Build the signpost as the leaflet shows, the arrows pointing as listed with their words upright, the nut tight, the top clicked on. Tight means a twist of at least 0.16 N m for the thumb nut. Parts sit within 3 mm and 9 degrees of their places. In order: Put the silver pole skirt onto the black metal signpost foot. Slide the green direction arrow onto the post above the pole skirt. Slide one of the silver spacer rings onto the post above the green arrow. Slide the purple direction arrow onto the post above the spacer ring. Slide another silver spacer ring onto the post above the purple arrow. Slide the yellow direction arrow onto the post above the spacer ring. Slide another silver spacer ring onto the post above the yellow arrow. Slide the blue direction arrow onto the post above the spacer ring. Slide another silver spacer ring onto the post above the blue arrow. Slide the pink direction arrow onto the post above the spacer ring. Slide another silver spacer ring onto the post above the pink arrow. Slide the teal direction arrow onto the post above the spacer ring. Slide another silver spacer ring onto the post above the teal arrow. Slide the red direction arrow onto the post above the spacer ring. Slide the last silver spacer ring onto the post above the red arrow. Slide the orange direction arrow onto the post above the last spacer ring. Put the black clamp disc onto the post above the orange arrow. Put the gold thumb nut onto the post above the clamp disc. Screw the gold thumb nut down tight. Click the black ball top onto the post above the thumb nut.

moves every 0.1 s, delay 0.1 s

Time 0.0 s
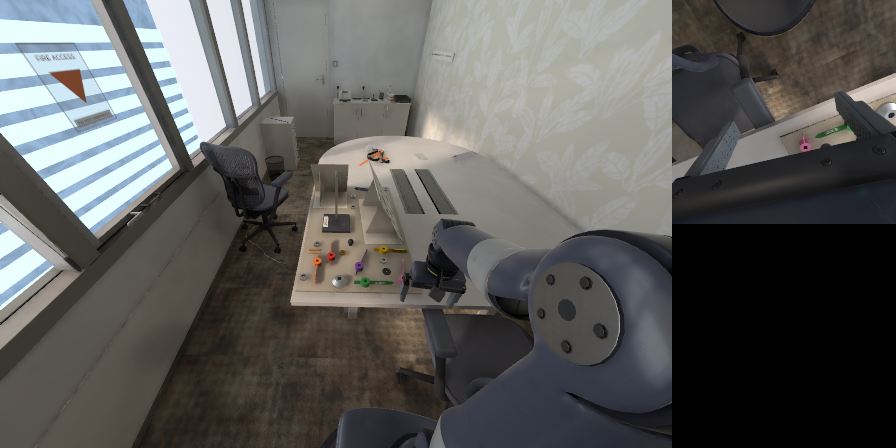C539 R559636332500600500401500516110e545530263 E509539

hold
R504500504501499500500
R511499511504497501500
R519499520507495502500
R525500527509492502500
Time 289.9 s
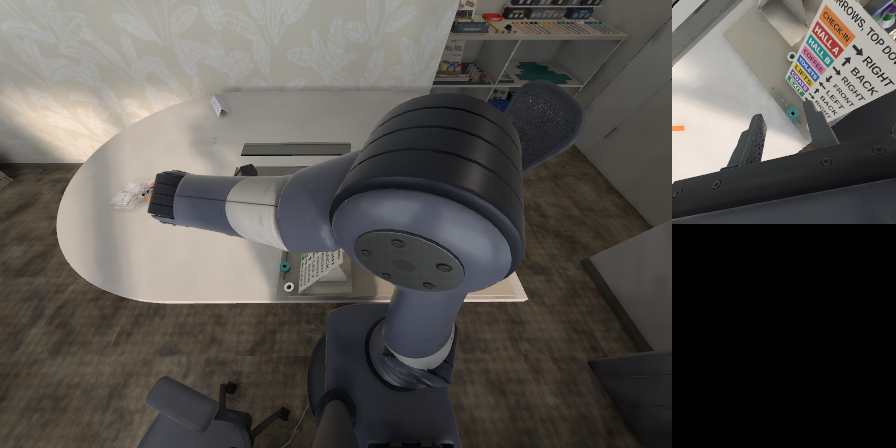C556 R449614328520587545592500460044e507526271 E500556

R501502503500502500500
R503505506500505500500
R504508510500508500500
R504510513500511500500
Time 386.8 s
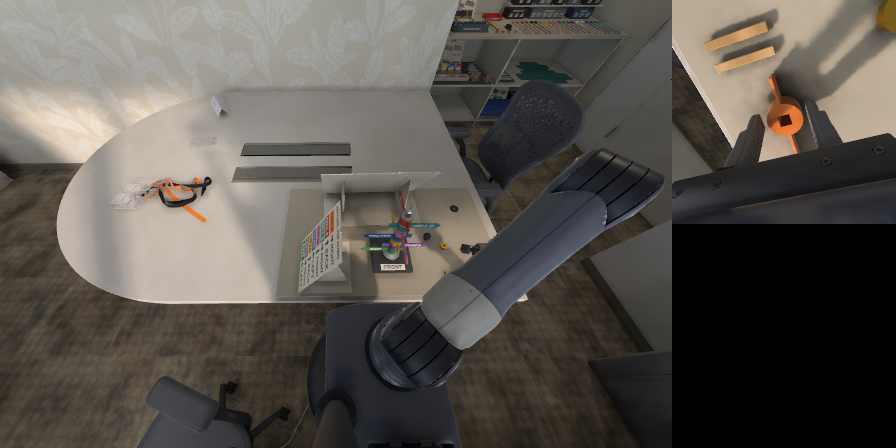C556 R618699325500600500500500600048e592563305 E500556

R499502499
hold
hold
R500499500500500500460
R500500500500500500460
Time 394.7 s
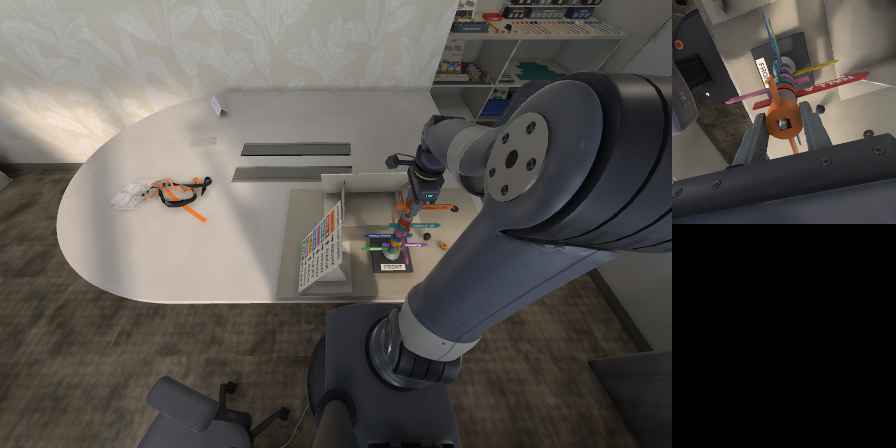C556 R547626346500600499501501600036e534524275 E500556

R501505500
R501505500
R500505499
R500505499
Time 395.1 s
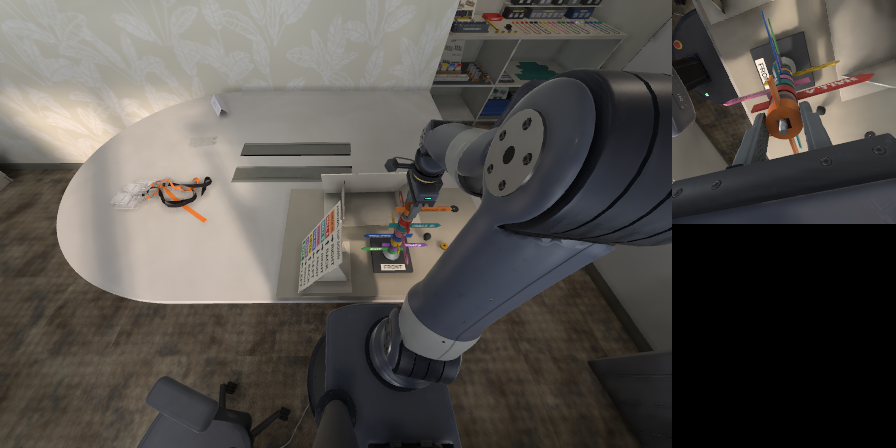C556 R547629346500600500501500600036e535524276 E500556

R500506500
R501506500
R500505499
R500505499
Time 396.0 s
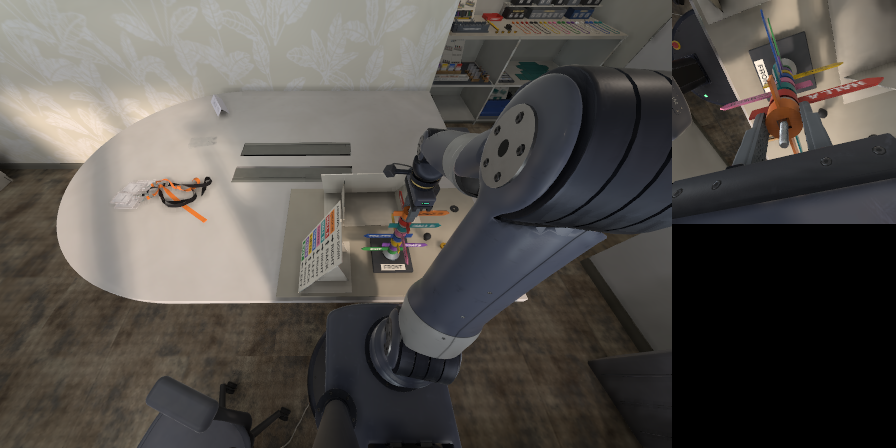C556 R547633346500600500501500600036e535524278 E500556

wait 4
R501500500500500500514
R501500500500500500512
hold
hold
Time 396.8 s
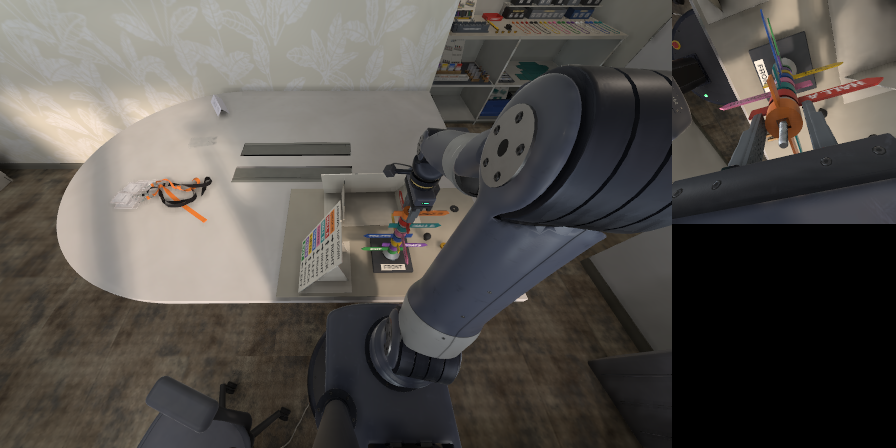C556 R547633346500600499501501600048e535524279 E500556

hold
hold
R500492499
R500484499
R500476500
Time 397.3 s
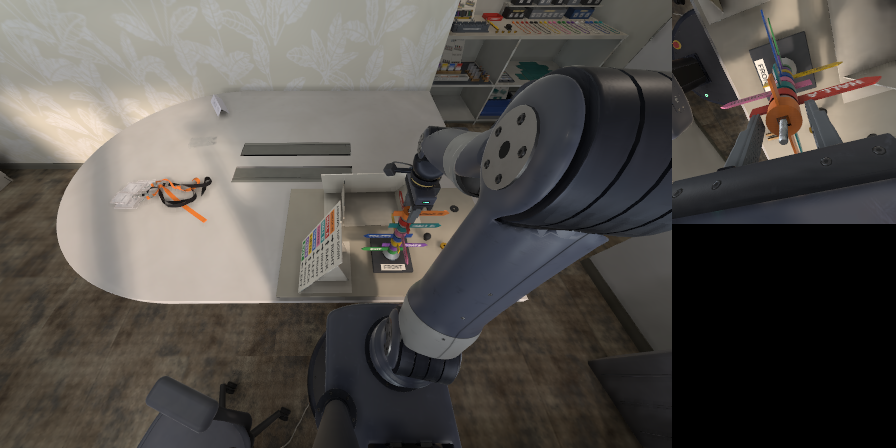C556 R547629346500600500501500600048e535524276 E500556

R501472499
R501468499
R501469499
R500474500
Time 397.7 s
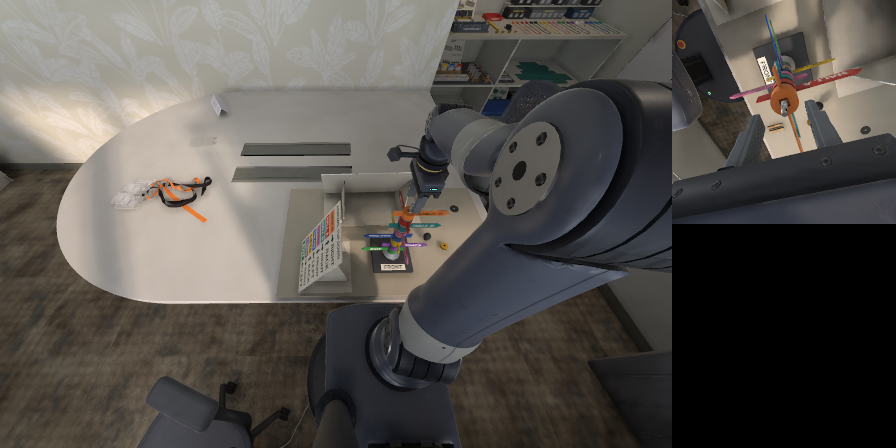C556 R547616345500600500501500600048e533523270 E500556

R500481500
R500490500
hold
hold
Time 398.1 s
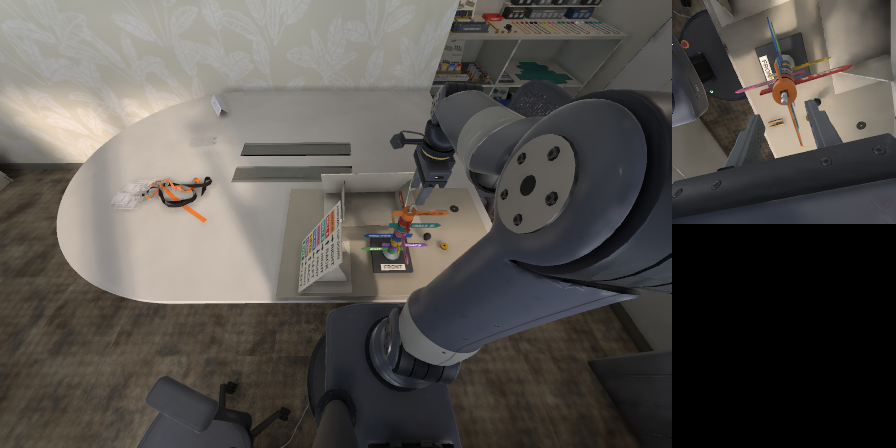C556 R547611346500600500501500600048e533523268 E500556

hold
hold
B500497500
B499488500
B498476500
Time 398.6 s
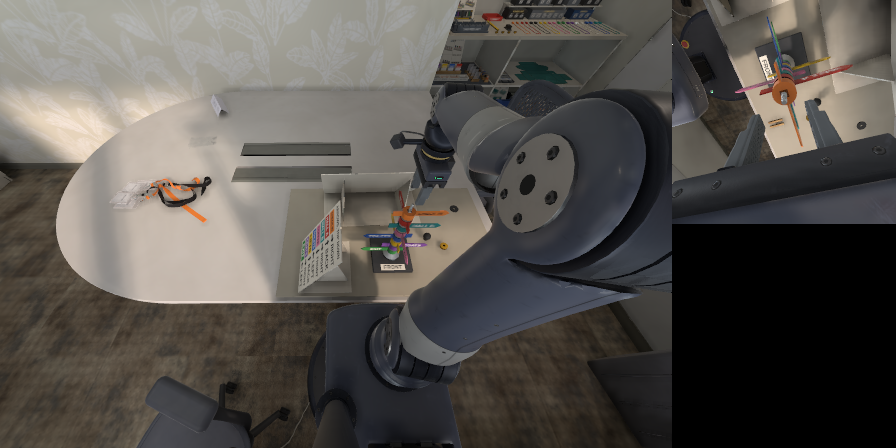C556 R548611346500600499501501600048e535523268 E500556

B497463500
B496453500
B496445500
B495440500
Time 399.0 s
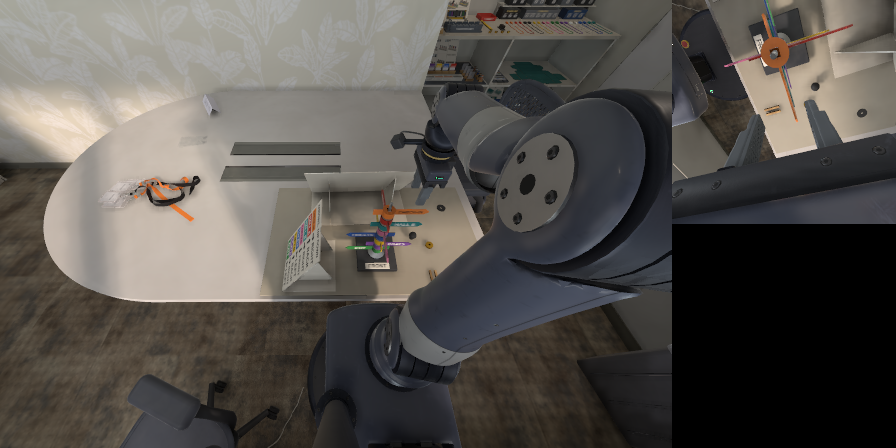C556 R559611347500600499499501600048e547522269 E500556

B495438499
B495437499
B495440500
B496445500
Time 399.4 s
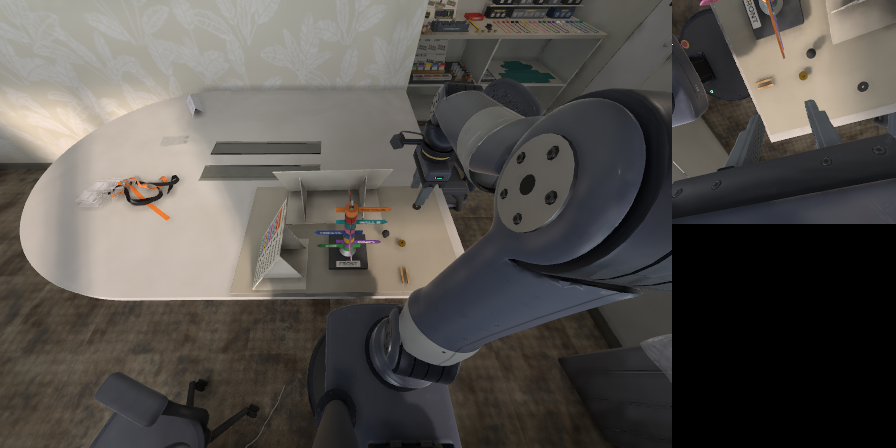C556 R560617350500600499500501600048e546529272 E500556

B496453500
B497463500
B498475500
B499488500
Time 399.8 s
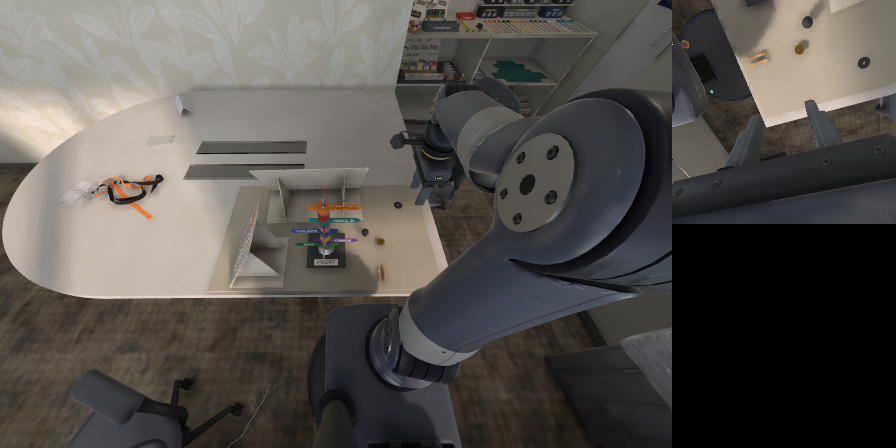C556 R557613346500600500501500600048e542524269 E500556

hold
hold
hold
hold
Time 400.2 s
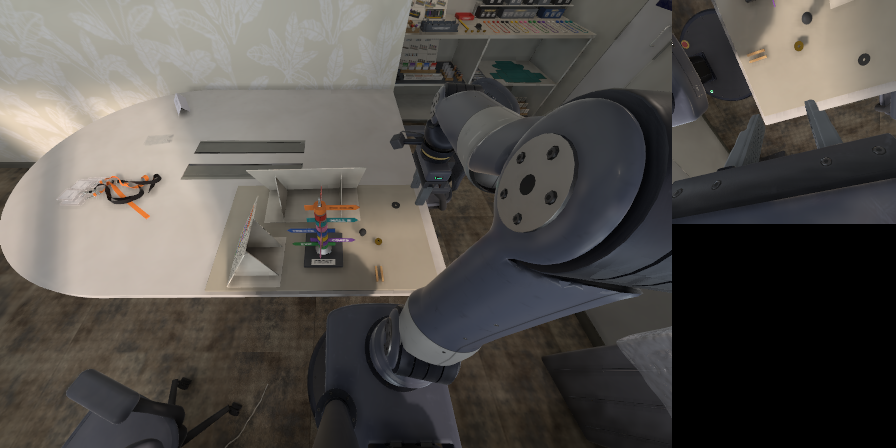C557 R553613346500600499501501600048e539524269 E500556

hold
hold
R502504505500499500500
R503509511500497500500
R505514518500495500500
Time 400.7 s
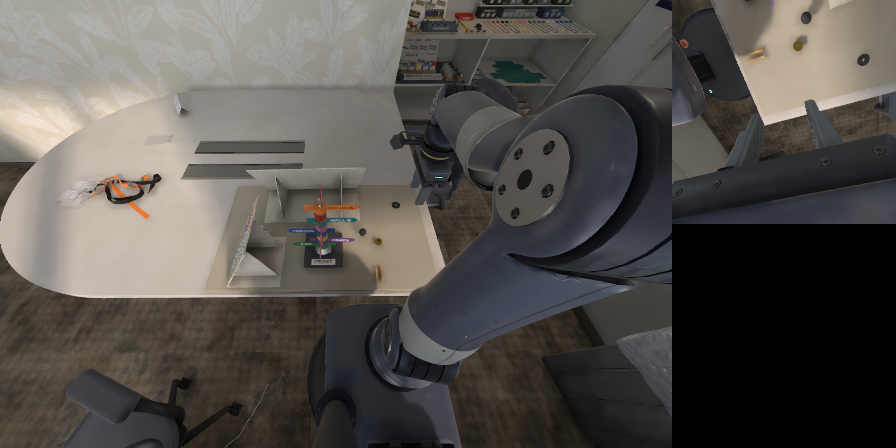C557 R554615349500600499499501600048e540525272 E500556

R506518524500494500500
R508523530500493500500
R509527534501491500500
R510529537501491500500
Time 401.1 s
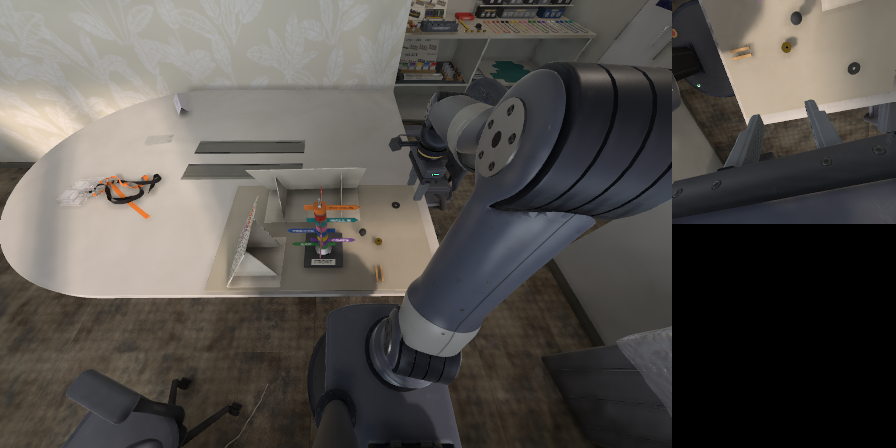C557 R557625361500600499487501599048e543528288 E500556

R509529537501491500504
R509529537500490500500
R509528537500490500500
R509529536501491500500
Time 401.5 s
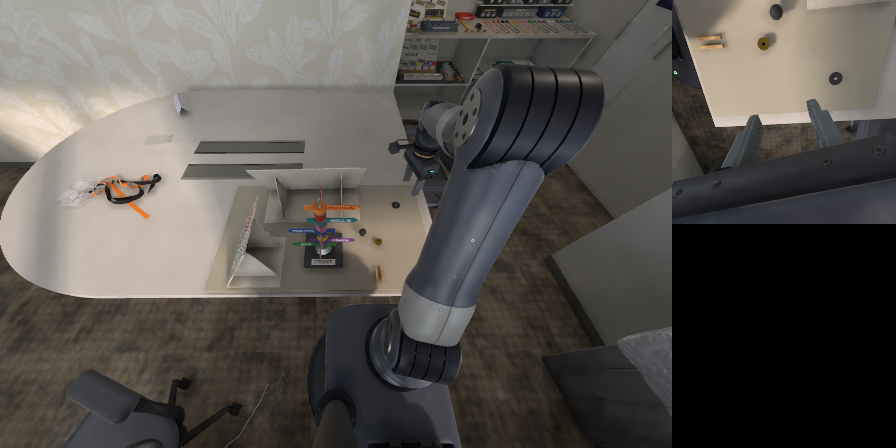C556 R563637378500600499474501596052e548536306 E500556

R509530535501491500500
R509532534501492500500
R508533532501493500500
R507535529501494500500
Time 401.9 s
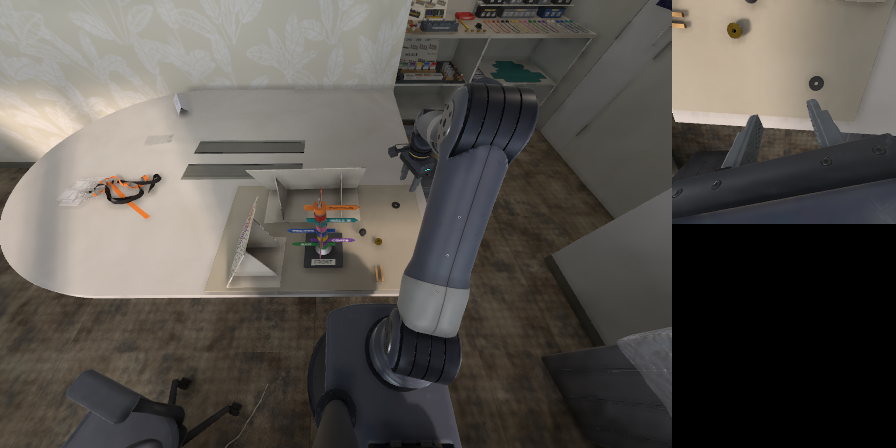C556 R566651393500600499462501593052e552549322 E500556

R507537526501495500504
R506541522501496500500
R505543518501497500500
R504544515
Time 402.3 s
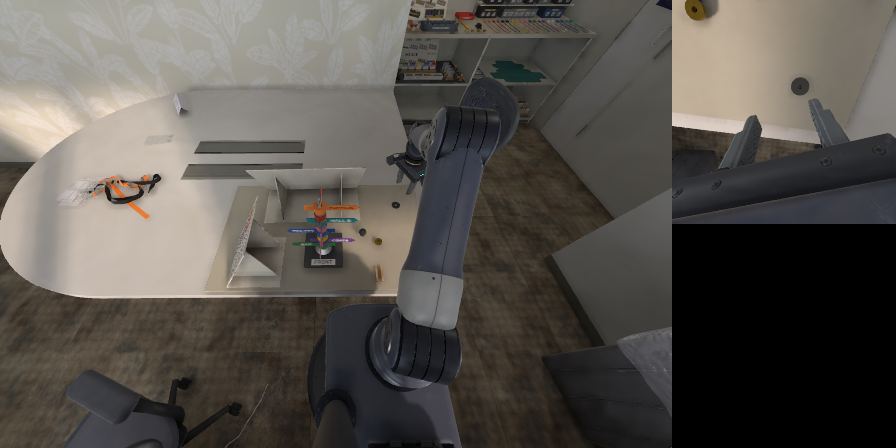C556 R563666401500600499455501589056e550560332 E500556

R504543512
R503539509
R502533507
R502527505500500500503
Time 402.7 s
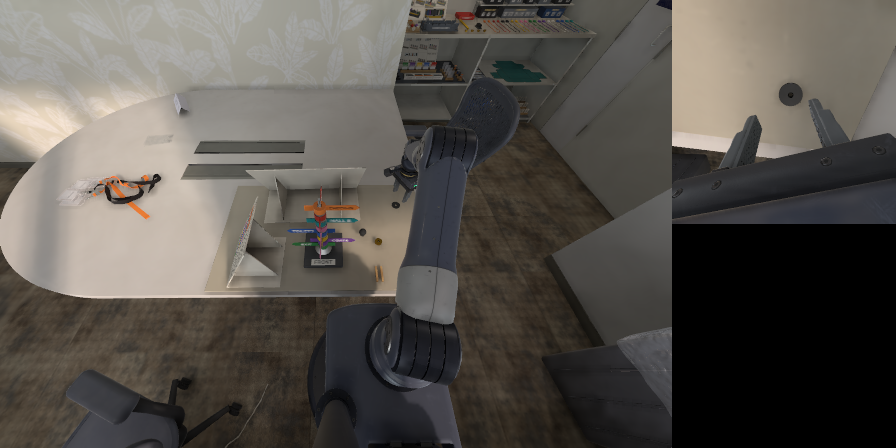C556 R565683405500600500455500589056e552574339 E500556

R502522505
R501515504501500500497
R501510502
R501504500
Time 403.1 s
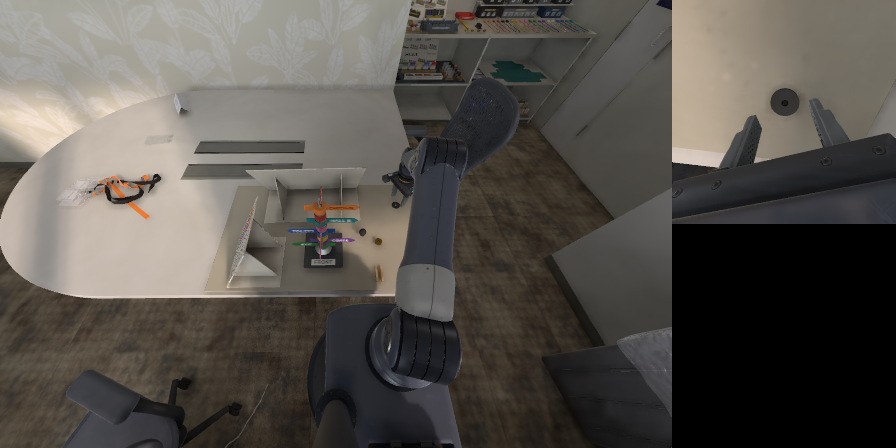C556 R565691407500600500455500589055e552580342 E500556

hold
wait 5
R499499499
hold
hold
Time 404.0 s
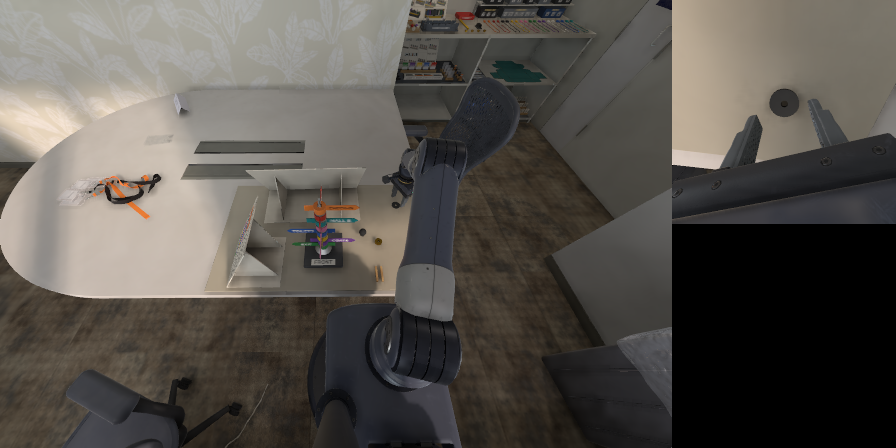C556 R565691407500600500455500589055e552580342 E500556

hold
R500503499500500500503
R500507499500500499494
R500510499
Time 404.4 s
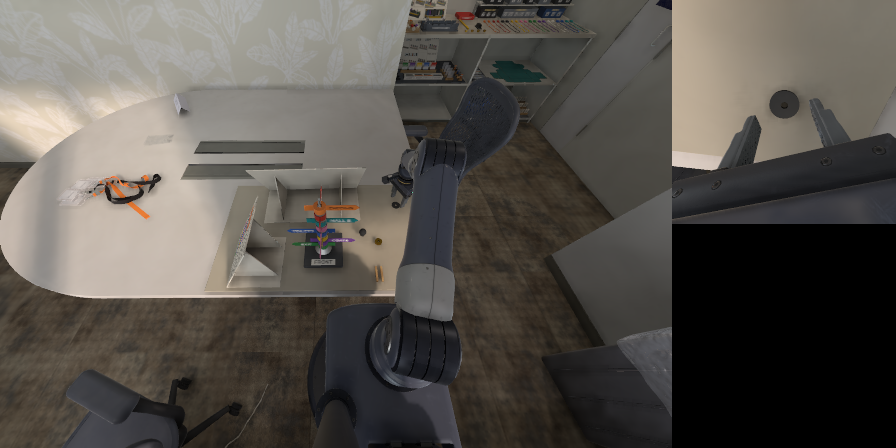C556 R565693407500600500455500589057e552581342 E500556

R499511500
R500510500500499500500
R500508499
hold
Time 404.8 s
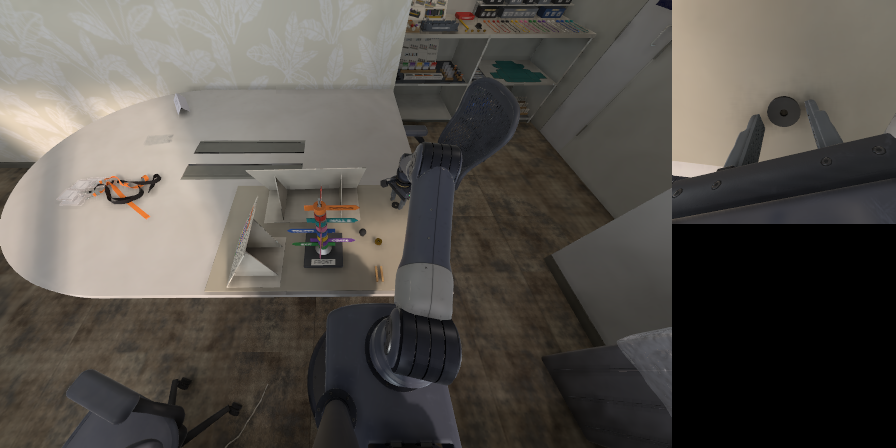C556 R565698407501600500454501589049e552585343 E500556

hold
hold
R500500499
hold
R500501499
